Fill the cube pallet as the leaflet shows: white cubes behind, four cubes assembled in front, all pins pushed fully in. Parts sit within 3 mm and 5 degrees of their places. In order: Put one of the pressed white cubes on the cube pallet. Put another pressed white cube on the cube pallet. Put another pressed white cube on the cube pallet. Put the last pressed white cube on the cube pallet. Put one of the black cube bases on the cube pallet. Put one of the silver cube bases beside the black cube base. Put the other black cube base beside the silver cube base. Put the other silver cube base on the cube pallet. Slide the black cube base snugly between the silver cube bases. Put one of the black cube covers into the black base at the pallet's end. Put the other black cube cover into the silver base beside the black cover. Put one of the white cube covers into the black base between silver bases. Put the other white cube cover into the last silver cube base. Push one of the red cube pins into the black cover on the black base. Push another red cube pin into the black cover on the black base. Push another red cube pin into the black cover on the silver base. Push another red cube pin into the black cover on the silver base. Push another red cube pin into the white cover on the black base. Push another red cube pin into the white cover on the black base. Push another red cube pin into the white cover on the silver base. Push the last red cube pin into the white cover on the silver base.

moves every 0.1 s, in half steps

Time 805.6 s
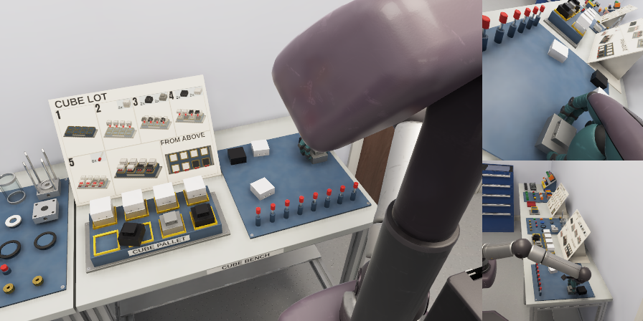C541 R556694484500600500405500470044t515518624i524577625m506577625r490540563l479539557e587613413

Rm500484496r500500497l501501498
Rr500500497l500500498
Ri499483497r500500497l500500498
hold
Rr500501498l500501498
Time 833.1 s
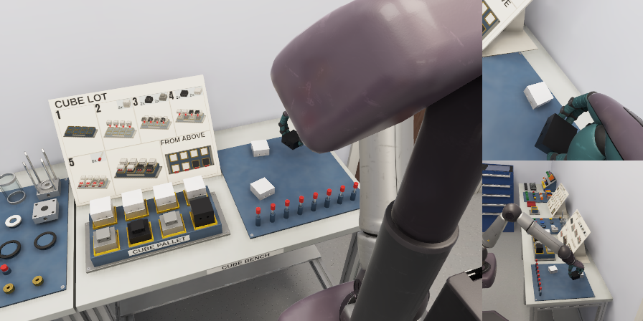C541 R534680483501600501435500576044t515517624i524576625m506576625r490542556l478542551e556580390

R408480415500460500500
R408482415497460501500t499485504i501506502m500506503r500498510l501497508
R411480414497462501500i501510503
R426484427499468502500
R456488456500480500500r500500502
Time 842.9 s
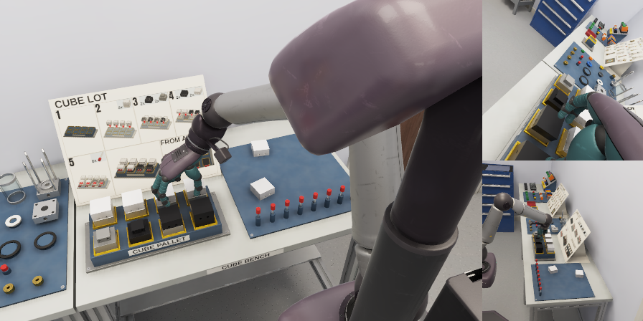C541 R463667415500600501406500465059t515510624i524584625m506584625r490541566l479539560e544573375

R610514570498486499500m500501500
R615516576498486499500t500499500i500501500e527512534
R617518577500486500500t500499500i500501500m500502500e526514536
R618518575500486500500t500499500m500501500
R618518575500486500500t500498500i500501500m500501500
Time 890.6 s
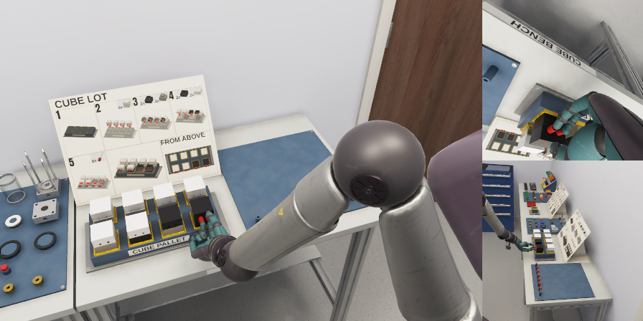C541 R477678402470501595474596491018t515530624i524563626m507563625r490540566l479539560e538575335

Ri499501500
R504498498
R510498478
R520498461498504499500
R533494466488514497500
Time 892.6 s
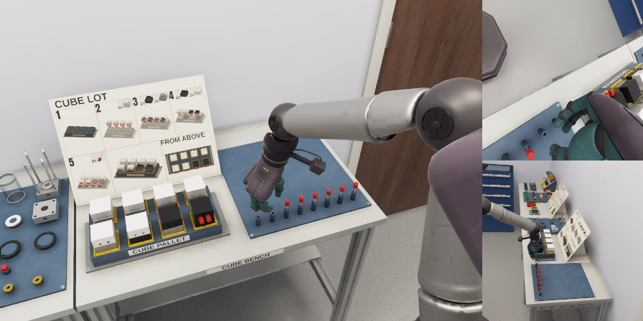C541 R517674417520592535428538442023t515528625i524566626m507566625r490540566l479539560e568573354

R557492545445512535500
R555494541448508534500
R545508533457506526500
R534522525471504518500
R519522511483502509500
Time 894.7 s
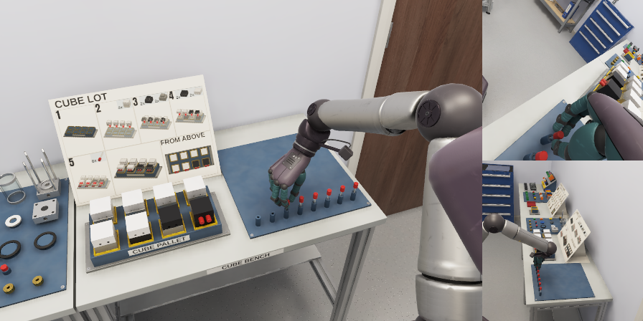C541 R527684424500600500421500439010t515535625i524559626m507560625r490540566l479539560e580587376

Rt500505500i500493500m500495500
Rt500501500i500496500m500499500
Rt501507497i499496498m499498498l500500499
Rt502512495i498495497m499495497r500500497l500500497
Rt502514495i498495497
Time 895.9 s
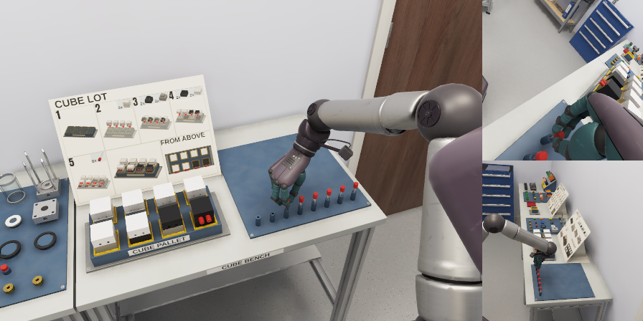C541 R527684424500600500421500439003t515538624i524555625m506557625r490540559l479540553e580587376

R501474498
R501450498r500501498l500501499
R499430495
R493426489501498498500
R478444474517492491500r499501499l500501499
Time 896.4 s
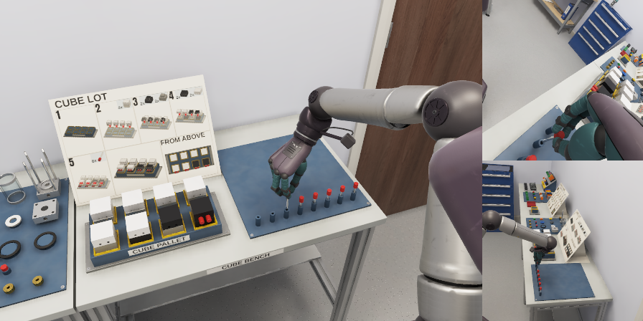C541 R526673423500600501421501439003t515538624i524555625m506557625r490542556l478541552e580583371

R461470456533484482500
R450490443544478477500
R447502437547476474500
R447508437549474475500t501511497i499494498m500495498r500501500
R447510437549472475500t501512496i498493498m500494498
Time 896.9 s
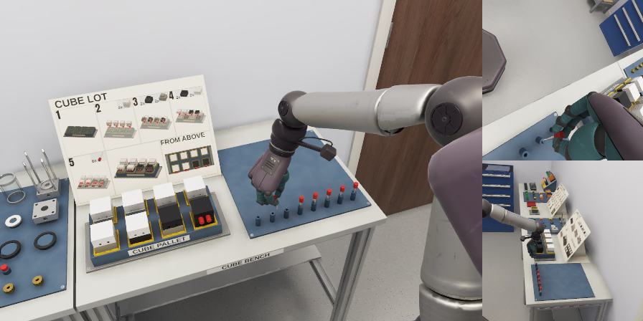C541 R516670413515593533434534433003t515538624i524555625m506557625r490543556l478542551e572573355

R445510436548472477500i498493497m500494497
R444510437548470477500t501512496
R441512438549468480500
R438514439548466484500
R436514440546464488500
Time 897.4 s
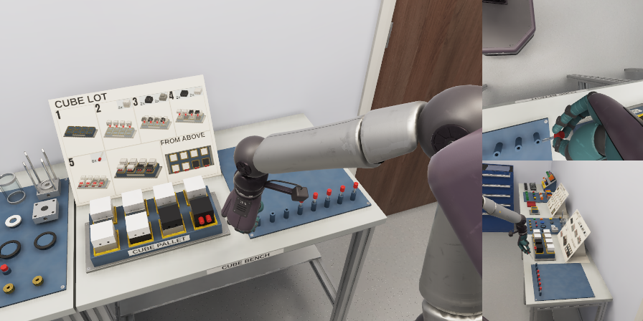C541 R503673401517571569459568440003t514538624i524555625m506557625r490543556l478542551e563568342

R432514442547462490500
R428516445548462493500
R425518450548462498500
R423516453549462503500
R418516457549462507500
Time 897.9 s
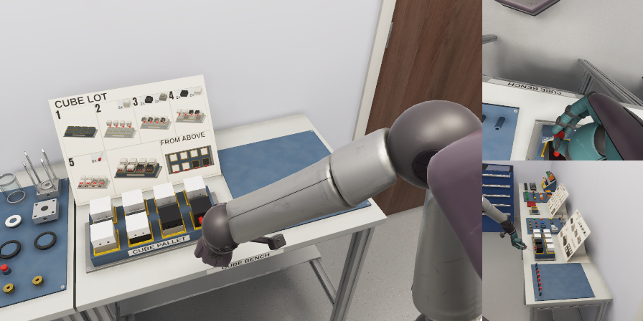C541 R485675390496539592478589461002t514538624i524555625m506557625r490543556l478542551e551569335

R417518459549462512500
R417518464548464514500
R427516470542470515500
R442512476534478513500
R465506484523486509500
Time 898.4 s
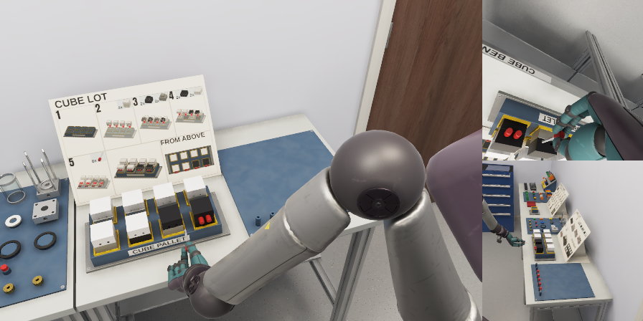C541 R466678382470505595476596487002t514538624i524555625m506557625r490543556l478542551e535575330

R485502494
hold
hold
hold
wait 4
R503506511499496502500
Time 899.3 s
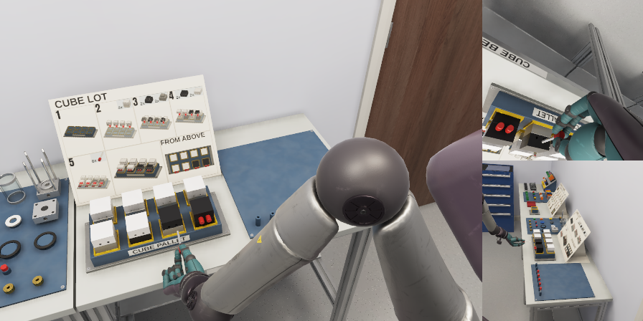C541 R464679381467500594475596491002t514538624i523555625m506557625r490543556l478542551e532576330

R503512523499492502500
R504514530499492502500
R502512529499492502500
R499506525
R498502520
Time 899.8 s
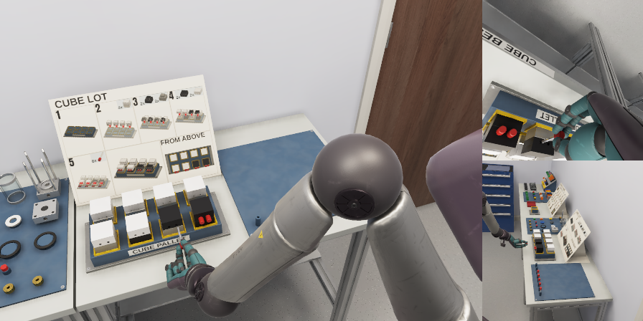C541 R464681387463500593474596489002t514538624i524555625m506557625r490543556l478542551e532577333

R496498514
R497498512
R498498511i499494499m499493497
R498500511
hold
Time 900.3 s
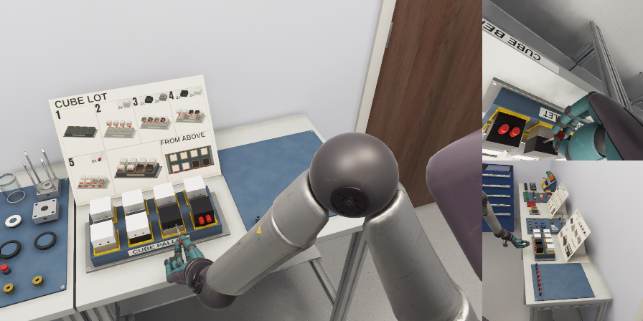C541 R463681390462501593474596489002t514538624i524554626m506557625r490543556l478542551e531578334

hold
hold
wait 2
R496496514
R490496529
R489498540
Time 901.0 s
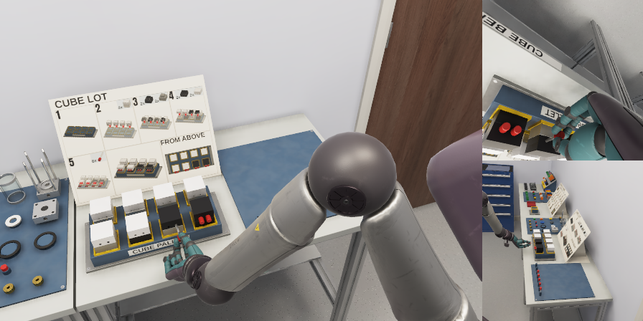C541 R461681393462500593474596489002t514538624i524554626m506557625r490543556l478542551e531579335

R489498540
R490498533
R492498526t501509497i499496498m500495498
R495498516t500503499i500499499m500498499
Rt500499500i500501500m500501500
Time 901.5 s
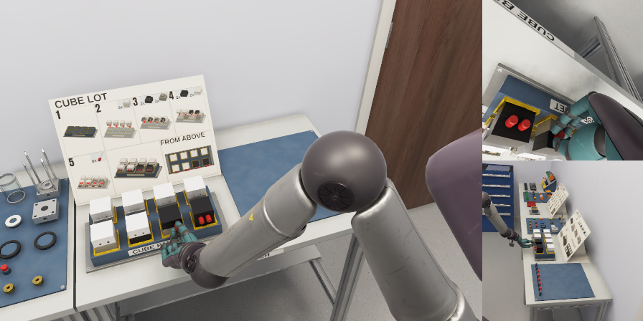C541 R459681400462501593474596489003t514538624i524554625m506557625r490543556l478542551e530580338

Rt500497500i500503500m500503500
Rt500495500i500506501m500505500
Rt501493500i501510500m500507500r500498503l501498502
Rt501496500i500511500m501506500r500499503l500499503
Ri499510500m501501500r500498506l501498506
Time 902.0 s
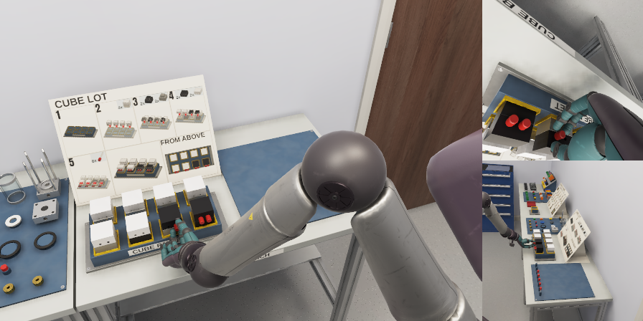C541 R459681400462501593474596489016t514531624i524561625m506563625r490542558l478541552e530580338

Rr500499504l500500504
Rl500500502
Ri500501500r500500502l500500502
Ri500500501r500500502
Ri501499500r500500502
Ri501498500r500500502l501500501
R504498498500500500500
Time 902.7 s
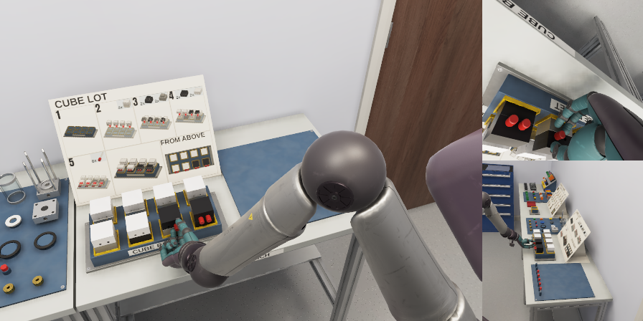C541 R459681400462501593474596489019t515531624i524566625m506563625r490541565l479540559e530580338

R509498480i500498500
R519498463498502499500i500498500r500500501l500499501
R534494462492508498500
R549492480483518493500t500499500
R562488501473532491500
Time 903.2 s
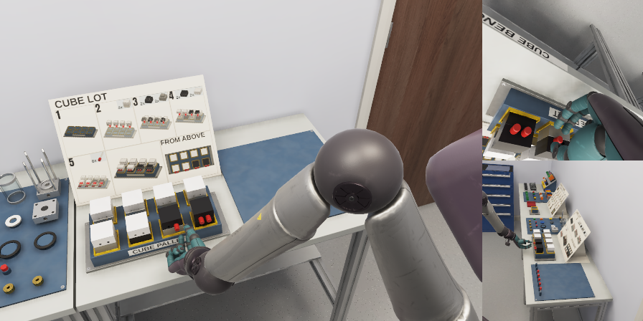C541 R464681395467506594476596486018t515531624i524564625m507563625r490541566l479539560e533577335

R571486518465540489500m500501500
R575484527461546491500
R577484531457548494500t500499500i500501500
R578484533458548497500
R581486535456548500500
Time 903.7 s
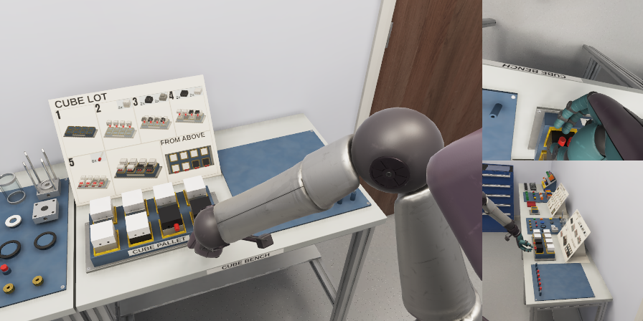C541 R484679401504538592472589465020t515529624i524564625m507564625r490541566l479539560e544573338

R584484539456546504500
R587484541456546509500m500501500
R588484544454542515500
R590484545454540520500t500499500i500501500
R589484547452536523500
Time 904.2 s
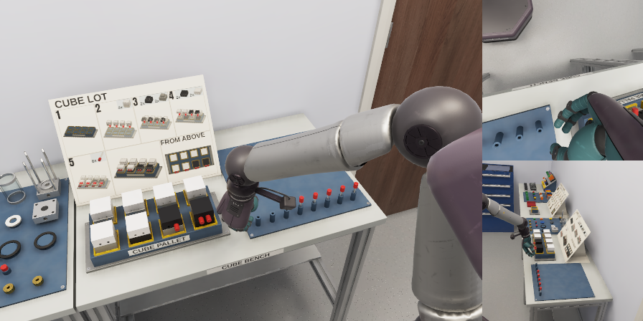C541 R502677409525566571452572450021t515529624i524565625m507565625r490541566l479539560e558571347

R589484547451532525500
R588486548451526529500
R587486550450522531500m500501500
R587486550449518533500
R585488549447516532500t500499500i500501500
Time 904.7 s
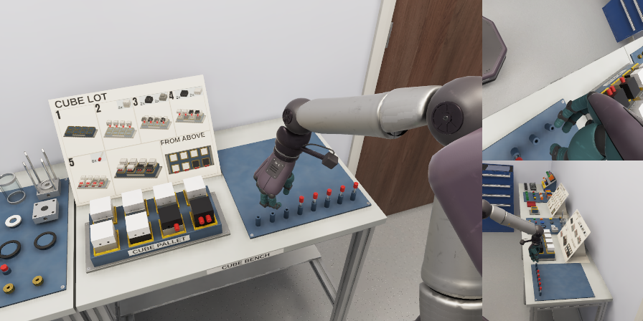C541 R523675420516594530427532440022t515528624i524565625m507566625r490541566l479539560e574574358

R581490547448512530500
R576494544452508528500
R560508532463506520500
R541522521477504512500
R519520507488502505500
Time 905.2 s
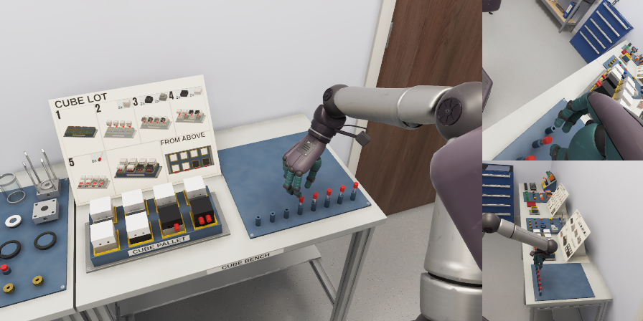C541 R536676427500600501421501439024t514527624i524566625m507566625r490541566l479539560e585585372

hold
hold
R501500498
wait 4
R499500497
hold
hold
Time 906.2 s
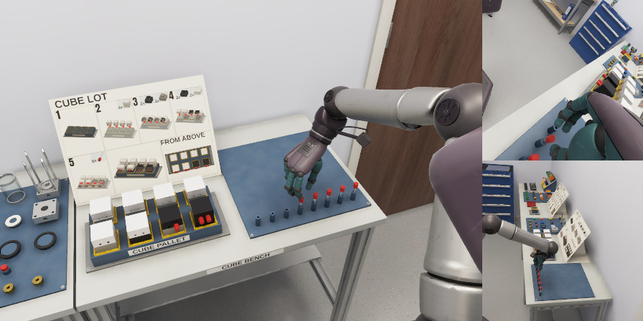C541 R536677427500600500421500439024t514527624i524566625m507566625r490541566l479539560e586586374

hold
R501512498
R501526498
R501536498
R501534498
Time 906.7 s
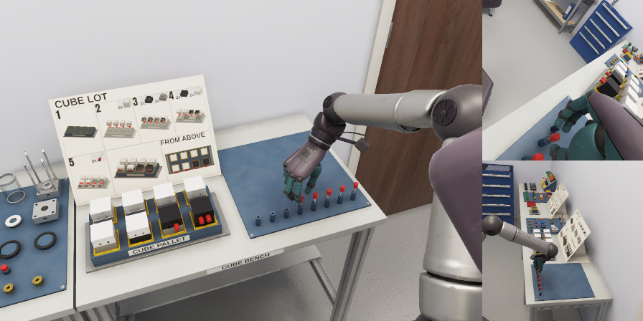C541 R536682427500600500421500439024t514527624i524566625m507566625r490541566l479539560e586588375

hold
R501508498
hold
Rt501505500i500496500m500496500
hold
Ri500496500m500496500
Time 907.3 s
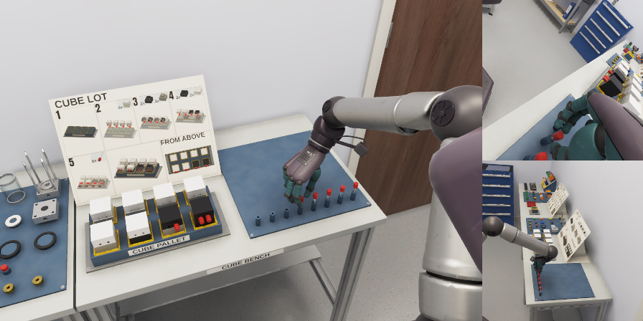C541 R536684427500600500421500439017t515531624i524563625m507563625r490541566l479539560e586589376

Rt500503500i500496500m500496500
Rt500503500i500496500m500496500
Rt500503500i500495500m500495500
Rt500504500i500495500m500495500
Ri500495500m500495500
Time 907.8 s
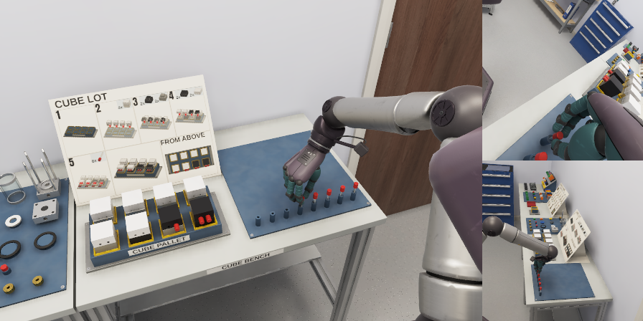C541 R536684427500600500421500439007t515535624i524557625m507557625r490541566l479539560e586589376

Rt500499500i499495500m500498500
Rt500504499i499498499m500498499
Rt501511497i499497498m499497498r500500497l501501498
Rt502516495i498495497m499495497
Rr500500497l501500497
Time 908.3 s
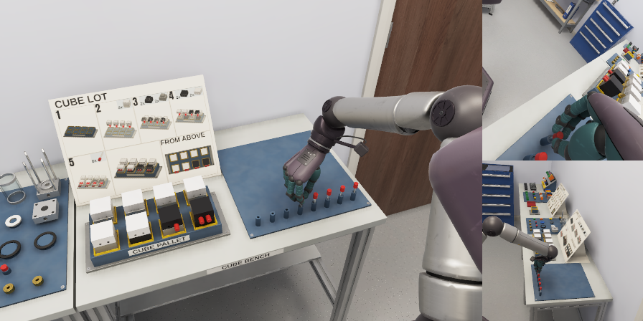C541 R536684427500600500421500439003t515537624i524556625m506555625r490541564l479539558e586589376

Rt501513495i498492497m500494497r500500497l501500497
Rt501512496
Rr500500497l500500498
Rr500500497l500500498
hold
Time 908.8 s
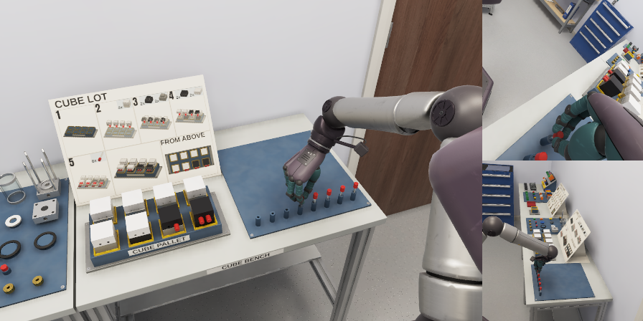C541 R536684427500600500421500439003t515538624i524556625m506555625r490540560l479539555e586589376

R501496498r500501497l500501498
R501474498
R501450498
R498430496r500501499l500501499
R490426490503498499500
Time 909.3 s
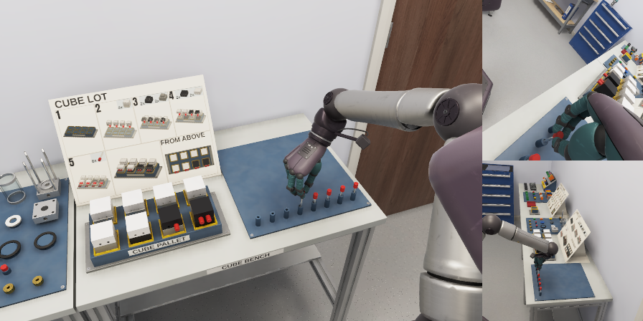C541 R536677427500600500421500439003t515538624i524556625m506555625r490541557l479541552e586586374

R475444472517492491500
R455468453531484483500t500512496r499501499l500501499
R443492439544478477500
R436502435547476474500
R437508433550474473500
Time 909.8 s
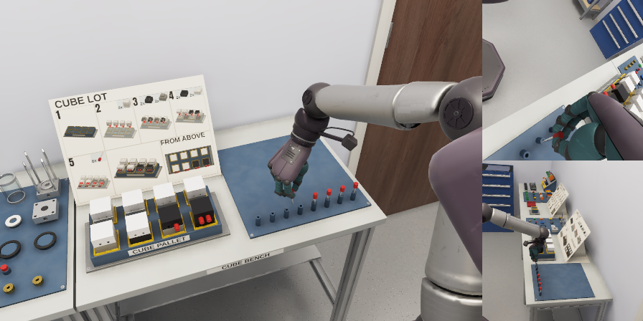C541 R527670418512596524430525433003t515538624i524556625m506555625r490543556l478542551e578575359

R435510432549472475500
R435510432550470478500
R432512433550468478500
R430512434549468480500
R427514435548466484500
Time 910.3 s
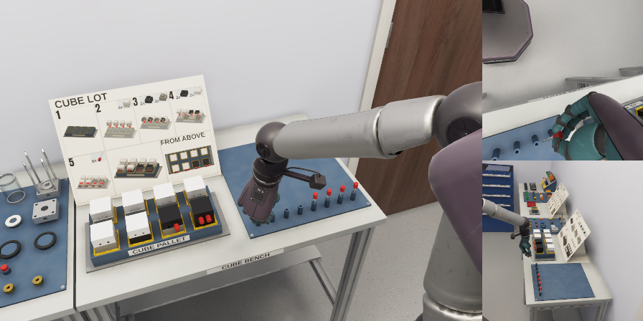C541 R511672405518576562454563437003t515538624i524556625m506555625r490543556l478542551e569568344

R421514436548464489500
R419516437547462490500
R416516442547460495500
R414516445549460499500
R411516451549462503500
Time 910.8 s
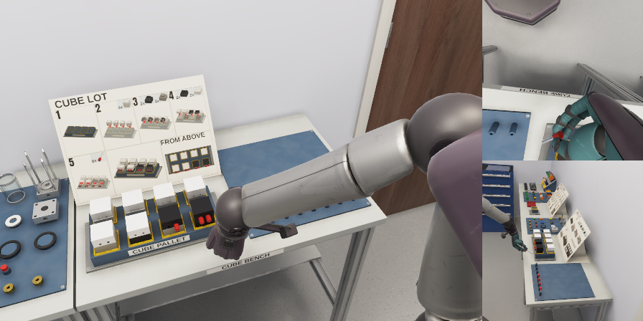C541 R491675392500546589476586455003t515538624i524556625m506555625r490543556l478542551e557568337

R407518453549462507500
R404518458549464512500
R407518460548466514500
R418516466542470515500
R436512475534476513500
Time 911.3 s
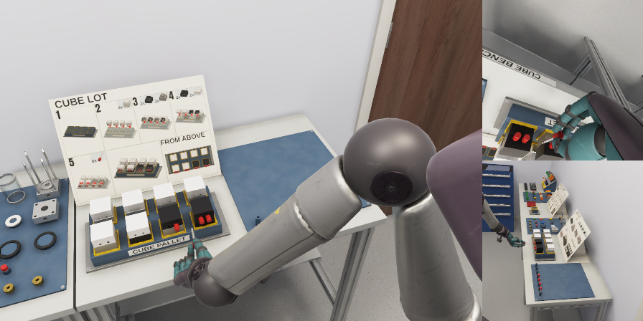C541 R469678383473510596477596483003t515538624i524556625m506555625r490543556l478542551e539574333

R462506485522486510500
hold
hold
hold
hold
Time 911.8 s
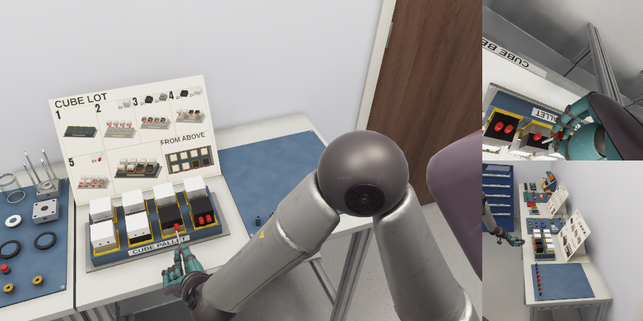C541 R464678381466500594474596491003t515538624i524556625m506555625r490543556l478542551e533577333

hold
hold
R503498502
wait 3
R493506505
R483512513500498500500
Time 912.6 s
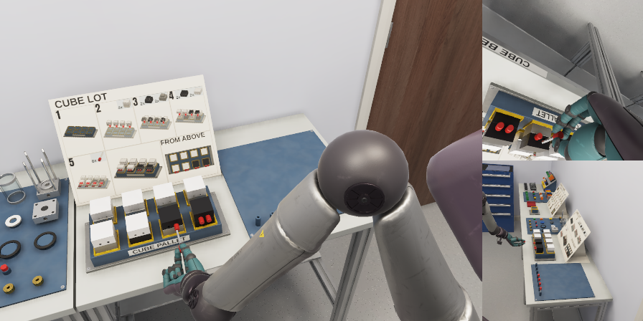C541 R464679382466500594474596491003t515538624i524556625m506555625r490543556l478542551e533577333

R476516518498498499500
R477514519
R483508518
R490502517
R495500516
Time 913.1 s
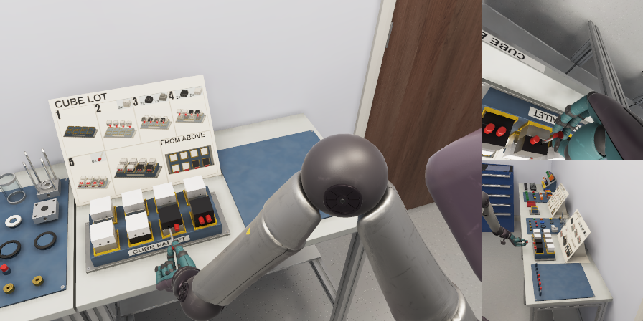C541 R459682386466501594475596490003t515538624i524556625m506555625r490543556l478542551e529580336

R499498513
R497498512
R498498511
R499498506
R501498503
